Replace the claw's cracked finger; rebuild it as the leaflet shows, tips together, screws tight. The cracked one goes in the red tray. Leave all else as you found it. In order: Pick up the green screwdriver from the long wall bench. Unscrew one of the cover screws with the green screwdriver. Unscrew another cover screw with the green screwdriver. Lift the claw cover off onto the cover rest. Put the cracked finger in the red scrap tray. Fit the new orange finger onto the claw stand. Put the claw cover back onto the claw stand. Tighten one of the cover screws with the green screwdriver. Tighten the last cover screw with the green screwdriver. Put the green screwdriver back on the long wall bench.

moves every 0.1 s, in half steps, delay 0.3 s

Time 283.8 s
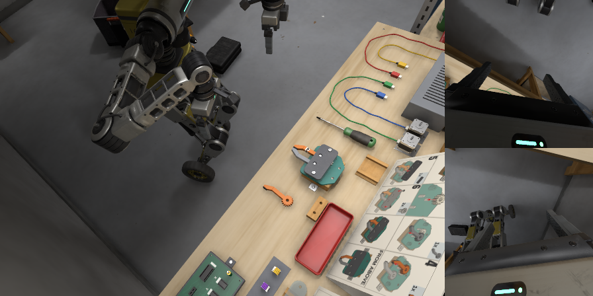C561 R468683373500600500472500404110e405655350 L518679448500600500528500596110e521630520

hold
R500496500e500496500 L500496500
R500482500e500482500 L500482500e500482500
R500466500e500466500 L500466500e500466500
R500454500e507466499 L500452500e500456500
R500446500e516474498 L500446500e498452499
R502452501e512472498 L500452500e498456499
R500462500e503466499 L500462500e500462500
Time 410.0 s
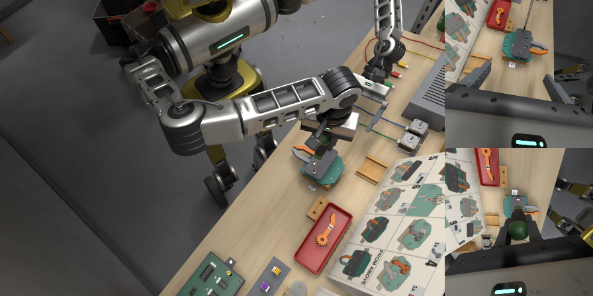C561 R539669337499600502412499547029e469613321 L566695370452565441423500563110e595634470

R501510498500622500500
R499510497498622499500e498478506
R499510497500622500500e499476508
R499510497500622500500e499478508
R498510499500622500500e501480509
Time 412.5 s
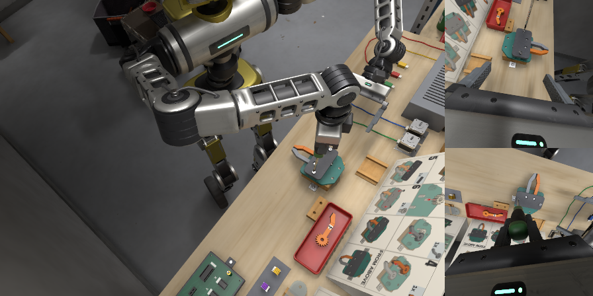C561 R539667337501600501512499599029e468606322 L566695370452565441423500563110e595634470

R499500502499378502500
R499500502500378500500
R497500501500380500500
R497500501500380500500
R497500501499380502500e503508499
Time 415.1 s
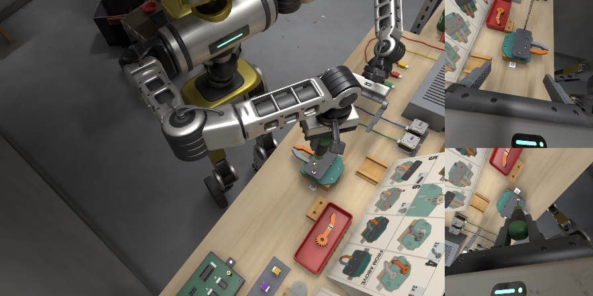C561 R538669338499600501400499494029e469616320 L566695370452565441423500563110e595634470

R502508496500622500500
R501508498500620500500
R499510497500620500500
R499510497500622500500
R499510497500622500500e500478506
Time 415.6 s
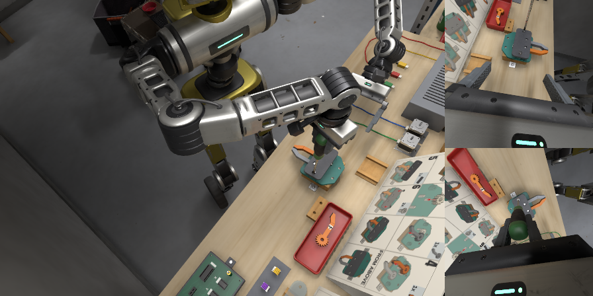C561 R539669337500600501451499587029e468612321 L566695370452565441423500563110e595634470

R499510497500622500500
R498510499500622500500
R498508499500622500500
R498508499500622500500
R498508499500622500500
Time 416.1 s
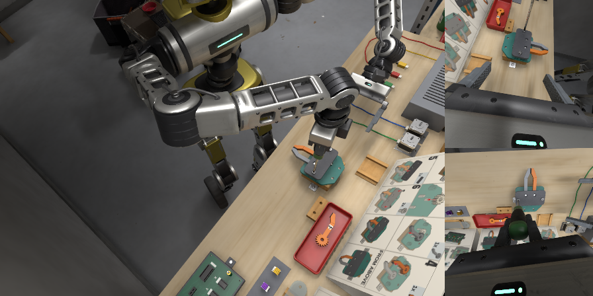C561 R539669337502600500557499582029e468606322 L566695370452565441423500563110e595634470

R498508499500618500500
R497508501500602500500
R497506501500578500500e502480512
R500498500500528500500e499486508
R500488500502476501500
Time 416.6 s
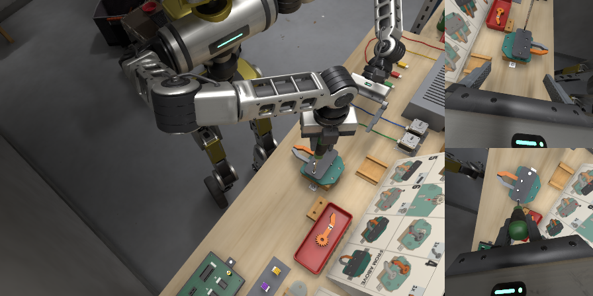C561 R538669336501600498599499486029e468601325 L566695370452565441423500563110e595634470

R502486501502428501500
R503492499500396500500
R503500499500382500500
R503500499500380500500
R502500501500380500500
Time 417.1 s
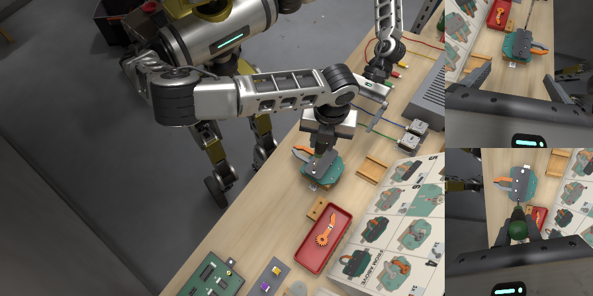C561 R538667337500600499598499479029e468599326 L566696370452565441423500563110e595634470

R502500501500380500500
R501500503500380500500
R499500502500380500500
R499500502500378500500
R501500503502378501500e503514497
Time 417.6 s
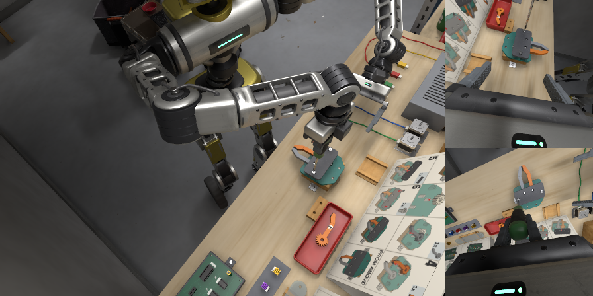C561 R539667337501600500563499578029e468606323 L566695370452565441423500563110e595634470

R501500503502380501500
R500500504500380500500
R498500504500380500500
R497500501500380500500
R497500501500378500500
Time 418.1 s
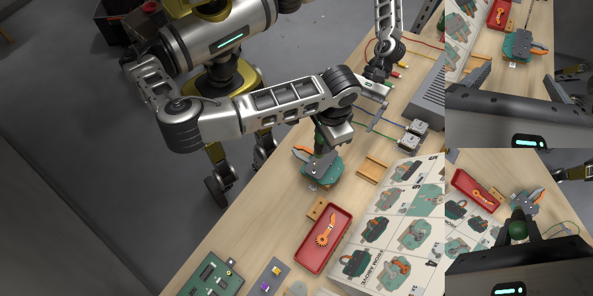C561 R539667337500600501458499591029e468611321 L566695370452565441423500563110e595634470

R496500498500378500500
R497500501500380500500
R497500501499380502500
R497500501499378502500
R498500499500382500500
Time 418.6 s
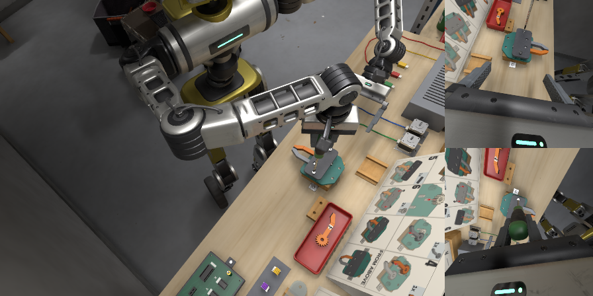C561 R538667337499600501400499501029e469615320 L566696370452565441423500563110e595634470

R499500497500402500500e498502499
R499498497500428500500e500498500
R500498500500460500500
R500500500500486500500
hold
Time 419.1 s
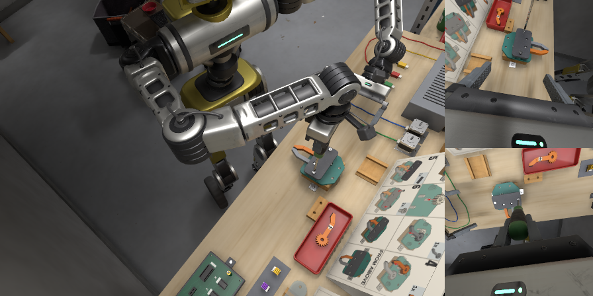C561 R538668337499600499449499414029e469618320 L566696370452565441423500563110e595634470

hold
R502512501500516500500
R502520501500536500500
R502516501500570500500
R502510501500602500500
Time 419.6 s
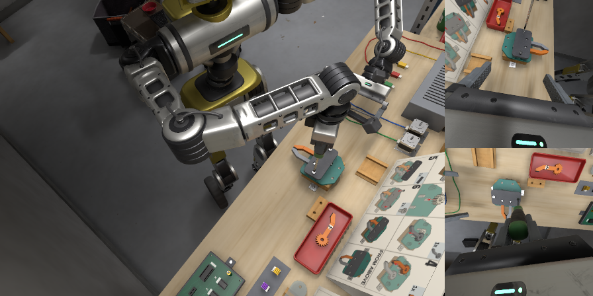C561 R538667337499600499466499406029e469618319 L566696370452565441423500563110e595634470

R502510501500618500500
R502510501500622500500
R502510501500622500500
R503510499500622500500e497488501
R503510499500622500500e497486501
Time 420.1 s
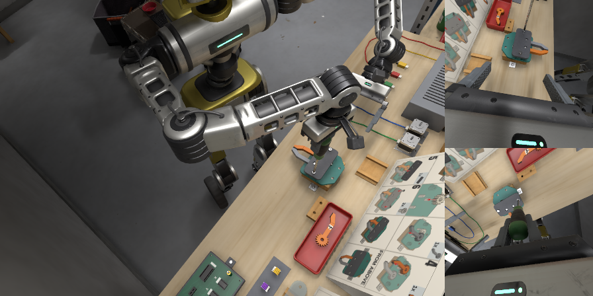C561 R538669338498600500413499451029e469617320 L566696370452565441423500563110e595634470

R503510499500622500500e497490501
R501510498500622500500e496492500
R502510496500622500500e495490502
R502510496500622500500e497488503
R502510496500622500500e497486503
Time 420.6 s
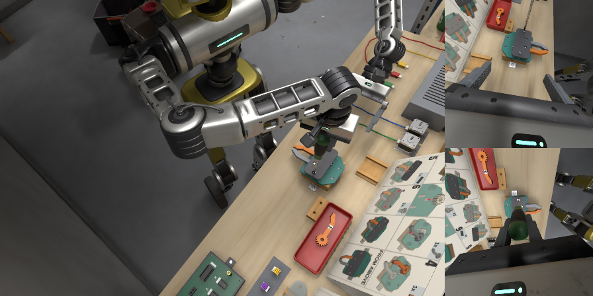C561 R539669338500600501418499557029e469614320 L566696370452565441423500563110e595633470

R499510497500620500500
R499510497498620499500
R498510499498622499500
R499510497500622500500
R499510497500622500500
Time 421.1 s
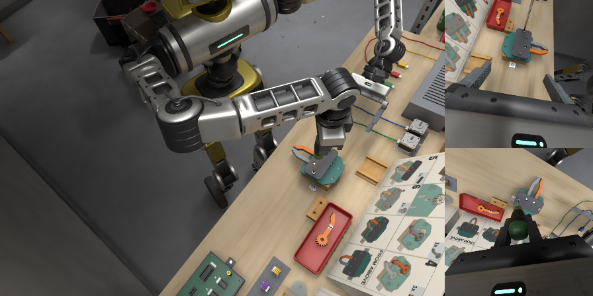C561 R539669337501600501516499599029e468610321 L566695370452565441423500563110e595634470

R498510499500622500500
R498510499500622500500
R498510499500618500500
R498510499500602500500e504478512
R497508501500578500500
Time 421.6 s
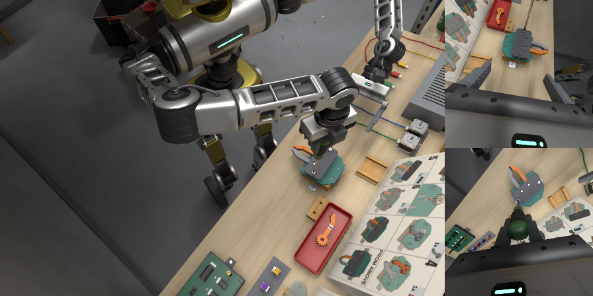C561 R539669336501600499596499529029e468605323 L566695370452565441423500563110e595634470

R500500500500528500500
R500492500500476500500
R501490498500428500500
R502492501500396500500
R502498501500382500500
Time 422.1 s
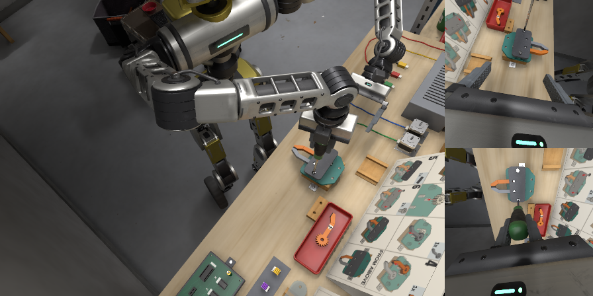C561 R538669336500600498590499456029e468600326 L566696370452565441423500563110e595634470

R502498501500380500500
R502500501500380500500
R502500501500380500500
R502500501500380500500
R501500503500380500500
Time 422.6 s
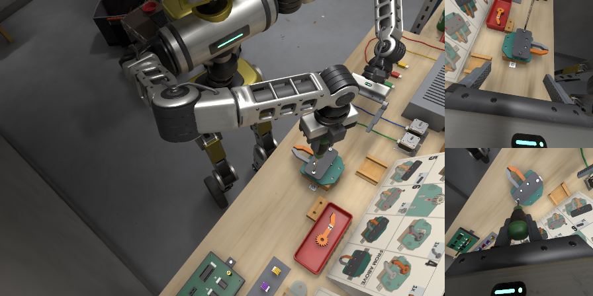C561 R539668336501600499590499543029e468605323 L566696370452565441423500563110e595634470

R501500503500380500500
R501500503500378500500
R498500504500378500500e503510499
R498500504500380500500
R498500504500380500500
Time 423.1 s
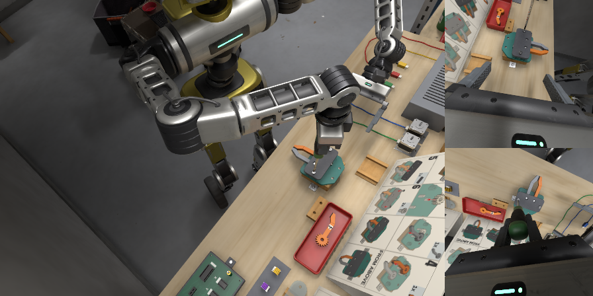C561 R539668337501600501501499600029e468611321 L566695370452565441423500563110e595634470

R499500502499378502500
R498500499499378502500
R498498499502380501500
R496498498502380501500
R498498499500380500500
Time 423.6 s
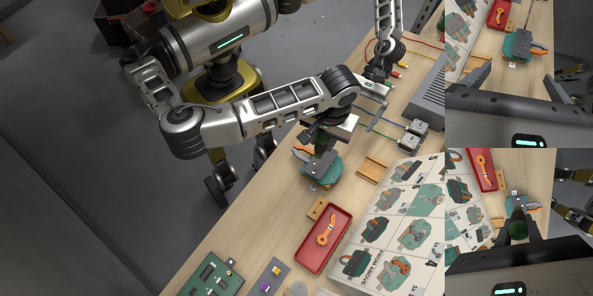C561 R539668337500600501410499544029e469615320 L566695370452565441423500563110e595634470

R497500501500380500500
R497502501500382500500
R498502499500402500500
R499500497500426500500
R500500500500458500500
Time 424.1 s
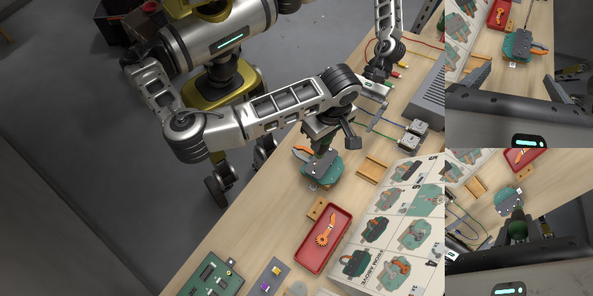C561 R538668337498600500421499439029e469618320 L566696370452565441423500563110e595634470

R500500500
hold
hold
R500508500500516500500e500494500
R502516501500536500500
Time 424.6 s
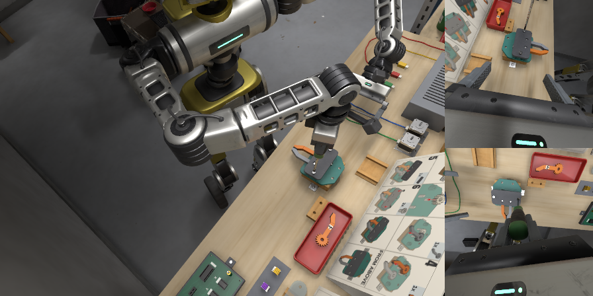C561 R538668337499600499466499406029e469620319 L566696370452565441423500563110e595634470

R501514503500570500500
R501510503500602500500
R502508501500618500500
R504508502500622500500
R502508501500622500500
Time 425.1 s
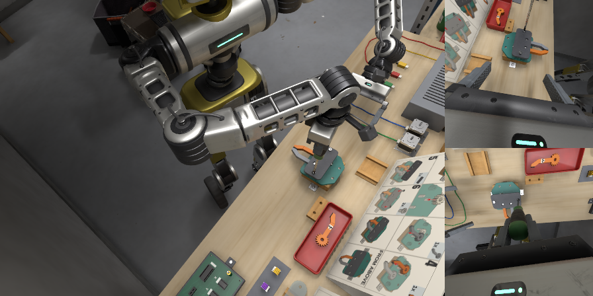C561 R538669337498600500441499419029e469619319 L566695370452565441423500563110e595633470

R503508499500622500500
R503508499500622500500
R503508499500622500500
R501508498500622500500e495486502
R501508498500622500500
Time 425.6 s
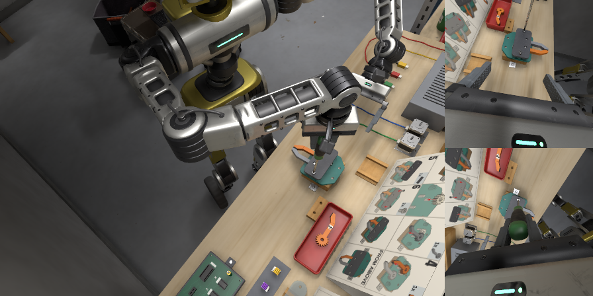C561 R539669338499600501401499516029e469617320 L566696370452565441423500563110e595634470

R501508498500620500500
R501508498500620500500
R499508497500622500500
R499508497500622500500
R499508497500622500500
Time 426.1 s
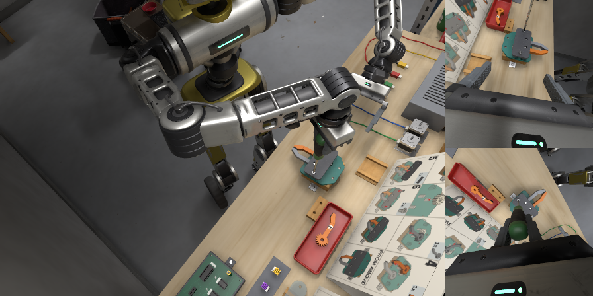C561 R539669337500600501471499596029e469613321 L566696370452565441423500563110e595634470

R499510497500622500500
R498510499500622500500
R498510499500622500500e501476509
R498510499500620500500
R497510501500618500500
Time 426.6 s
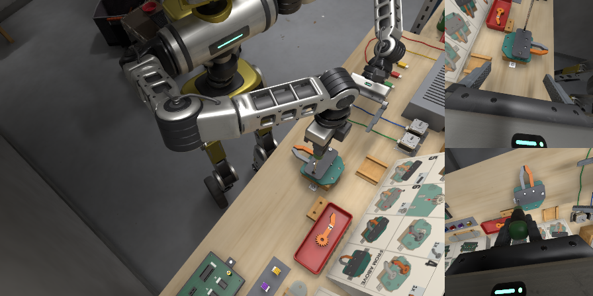C561 R539669337501600500574499567029e468609322 L566695370452565441423500563110e595634470

R497510501500604500500
R499508502500578500500
R500498500500526500500
R502490501500474500500
R503488499500428500500
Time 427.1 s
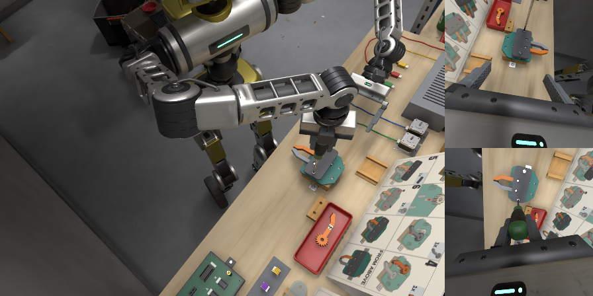C561 R538669337501600498595499468029e468603324 L566696370452565441423500563110e595634470

R501492498500396500500
R503498499502382501500
R502500501500380500500
R502500501500380500500
R501498503500380500500
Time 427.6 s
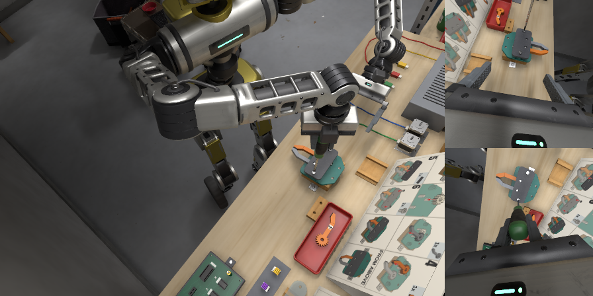C561 R539668337501600498600499500029e468604323 L566695370452565441423500563110e595634470

R502500501500380500500
R500502500500380500500
R499500502500380500500
R501500503500380500500
R501500503500378500500e504510500
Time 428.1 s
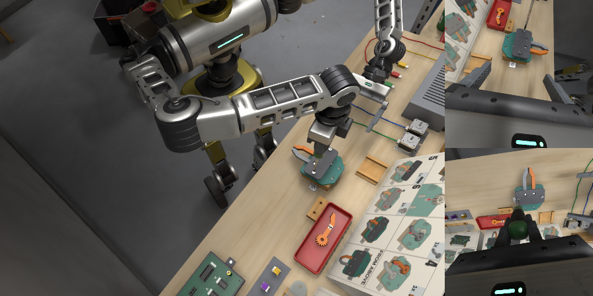C561 R539668337501600500544499590029e468610321 L566695370452565441423500563110e595634470

R498500504500378500500e504508500
R497500503500380500500e503510499
R497500501499380502500
R497500501499380502500
R499500502500378500500
